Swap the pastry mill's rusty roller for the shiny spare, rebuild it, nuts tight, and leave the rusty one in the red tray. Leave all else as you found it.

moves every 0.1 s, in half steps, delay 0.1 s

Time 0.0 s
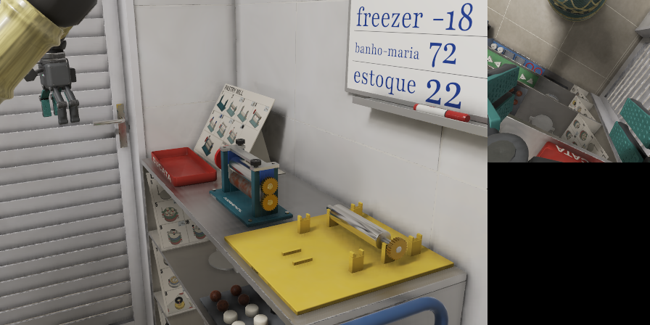C517 R382561560500600501437499578112e430486451

hold
R500494500
R500484500e500484500
R498470500e500468500
R498458500e500458500
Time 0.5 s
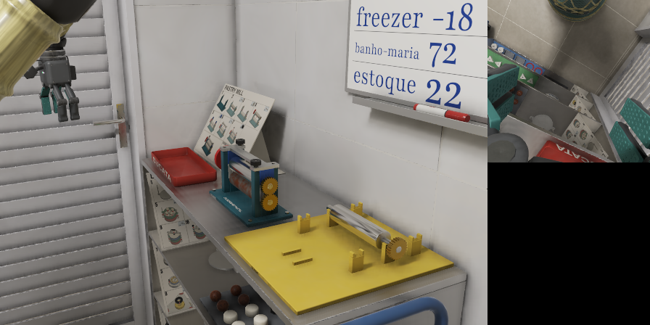C517 R382557560499600501437499578112e430483451

R498448500e498456498
R500448500e498456498
R500456500e500460500
R500462500e502462502
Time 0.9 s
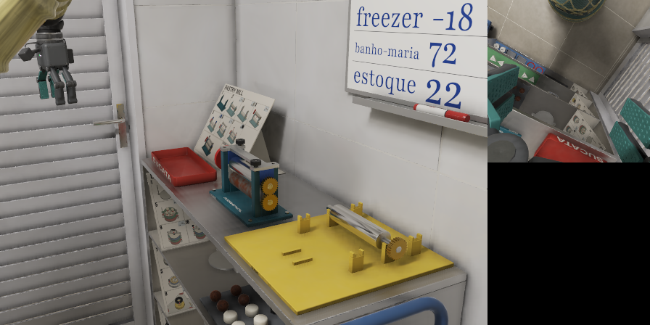C517 R382547560500600501437499578112e430474451

R500460502e500460500
R500462500e500460500
R498460500e500460500
R498460500e500460500
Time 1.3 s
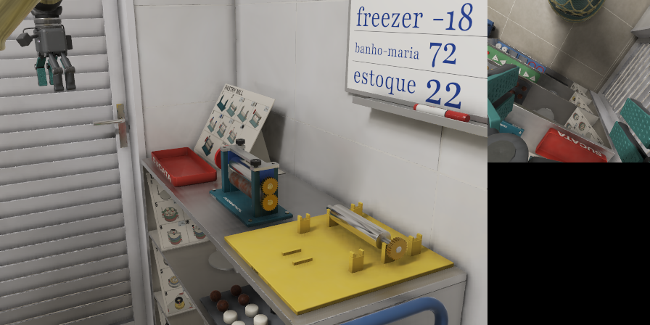C517 R382538560500600501437499578112e430465451

R500464500e500462502
R500472500e502462502
Re502476502
hold
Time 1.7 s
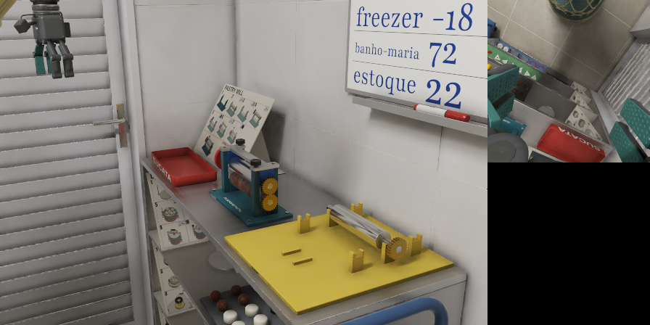C517 R382532560500600501437499578112e430457451

hold
hold
hold
hold
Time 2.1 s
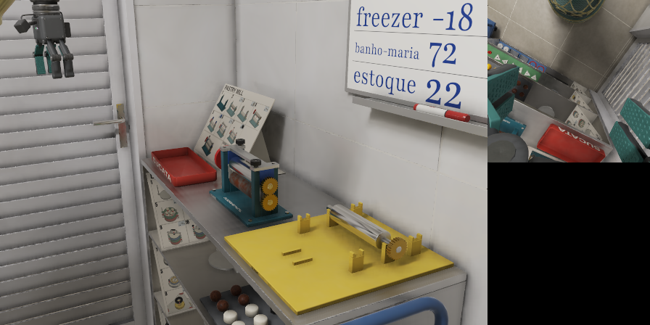C517 R382532560500600501437499578112e430458451

B505500498
B516500493
B529500488
B541499484
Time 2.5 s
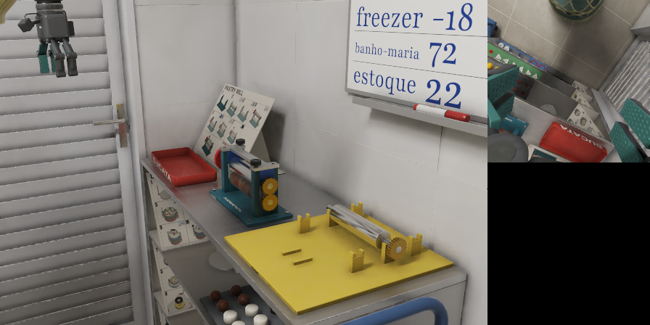C517 R389532562500600501439499579112e435457453

R506502504 B550499479
B555499478
B558499477
B558499477
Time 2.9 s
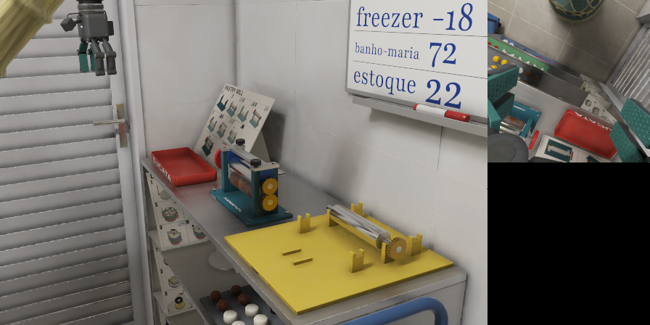C517 R415532570500600501444499583112e453458457

B553499478
B545499482
B535499486
B522500492
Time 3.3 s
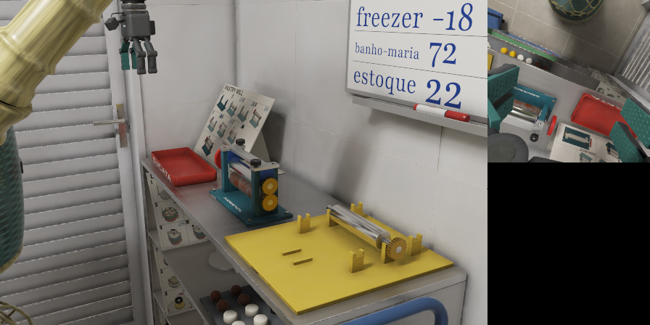C517 R437532574499600501449499586112e468458460

hold
hold
hold
hold
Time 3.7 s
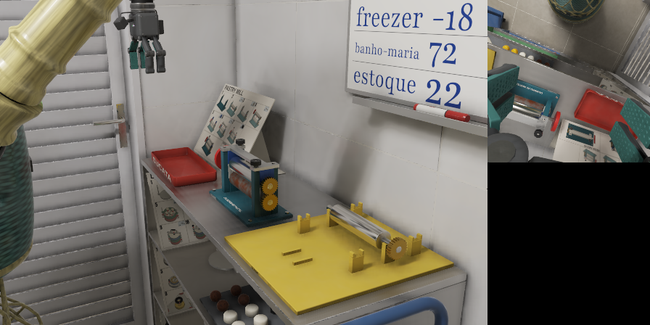C517 R438532575500600501449499586112e470458461

hold
hold
hold
hold
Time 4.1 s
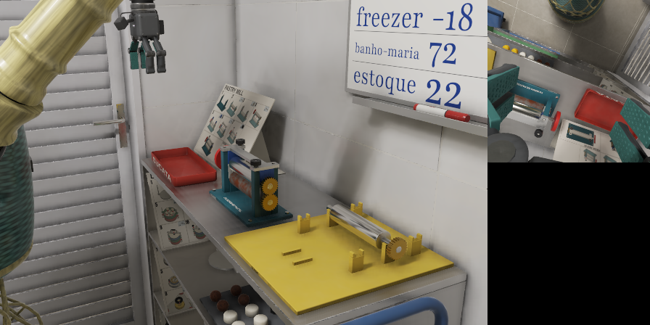C517 R439532575500600501449499586112e470458461

hold
R502502502500500500460
R504504502500506500460
R510506504500514500460
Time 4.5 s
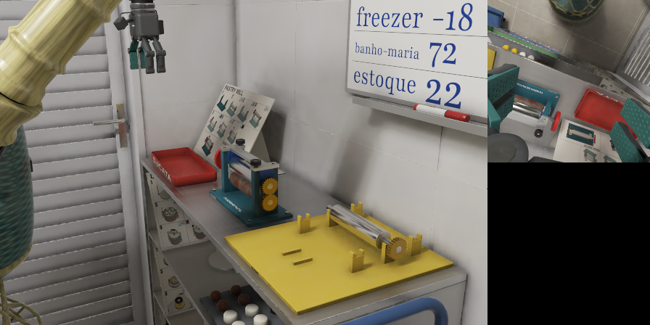C517 R439533575500600501451499587100e470458461

R520512508500522500460
R528520513500530500468
R530524515500536500500
R530524515500536498500
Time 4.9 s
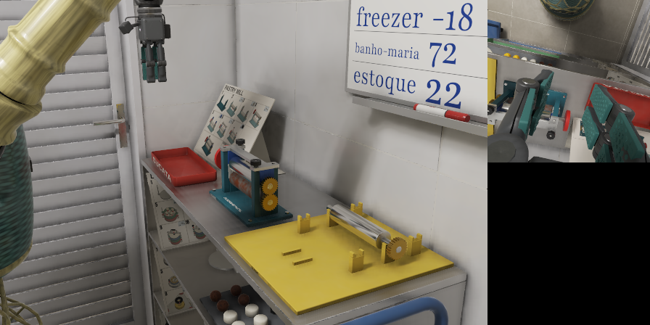C517 R445537578499600500471499596044e469457462

R530522515500536498500
R530522513500536500500
R532522513500536500500e490492512
R532522513500536498500
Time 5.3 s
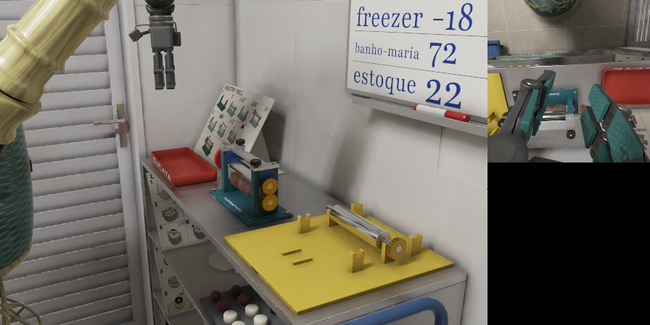C517 R451542581499600500498500600044e468456465

R530522515500536498500
R530522515502536498500
R532522515502536500500
R532522513500536500500
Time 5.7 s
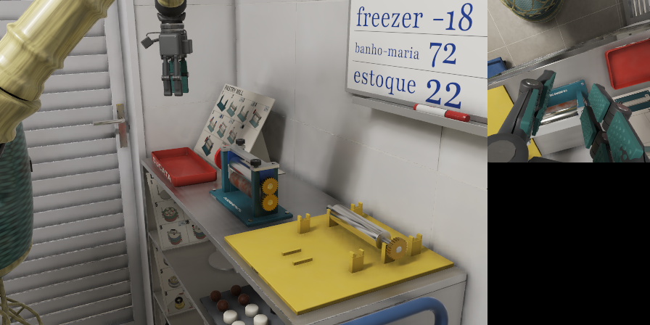C517 R458547584500600501526500597044e467456469

R530522513500536498500
R530522515500536498500e488492522
R530520515500536500500e490494522
R532522515500536500500e492498522
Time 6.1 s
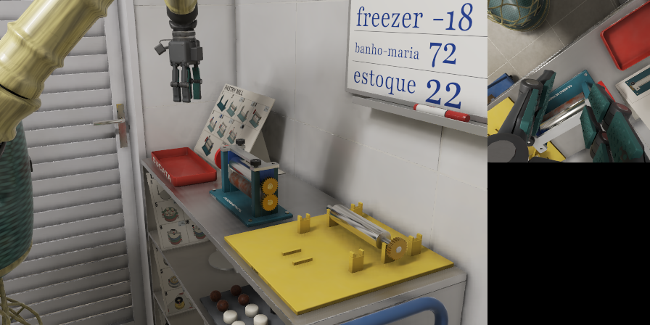C517 R465552587500600500551500586044e465455474

R532524513500536498500
R532522513500536498500
R528522513500534498500
R530522515502534500500
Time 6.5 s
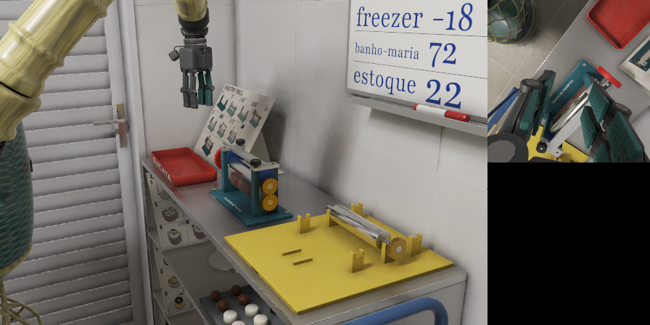C517 R472557590500600499572500569044e463455479

R532522515502536500500
R532524513500538500500
R530522513500536498500e489500530
R530522515500536498500e487500530
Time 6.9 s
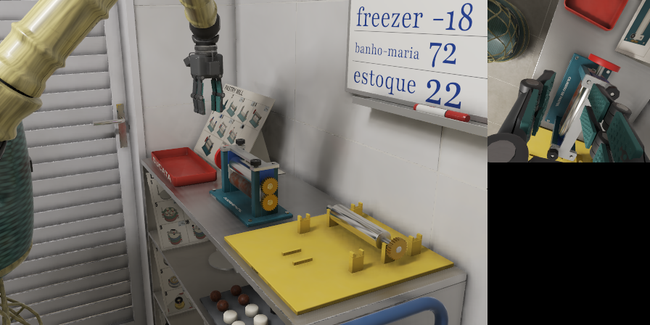C517 R479562593500600500589500546044e463457484

R530520515500536498500e491502528
R532522513500536500500e495506528
R532522515502536500500e498508526
R530524515502536498500e510518518
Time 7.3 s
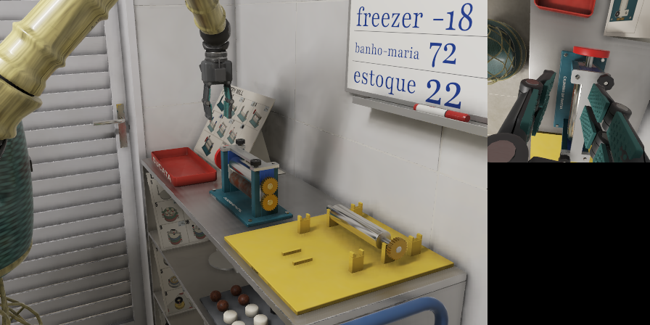C517 R486567596499600500598501520044e462458490

R530522515500534498500e522526512
R532522513500534500500e516524516
R532522513500536500500e506516522
R530524515500536498500e512522518
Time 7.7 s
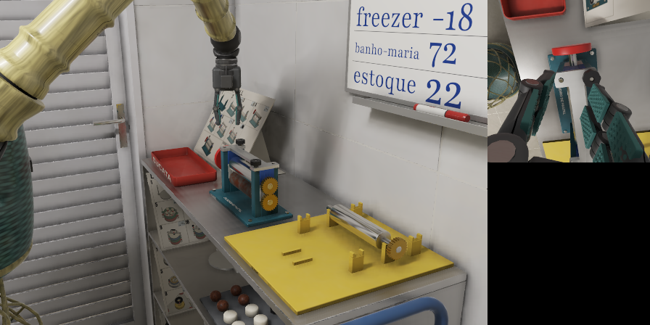C517 R493572599499600500600501493044e465463494

R528522515500536498500e520528512
R528522513500534500500e516524514
R524516508502526500500
R514510506502516498500
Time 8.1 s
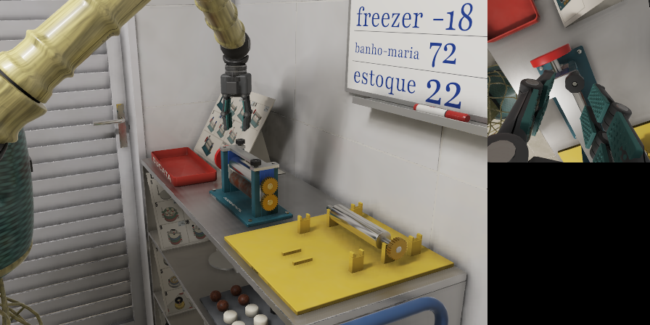C517 R499577601499600500595501469044e468468498

R504504504500508498500
hold
hold
hold
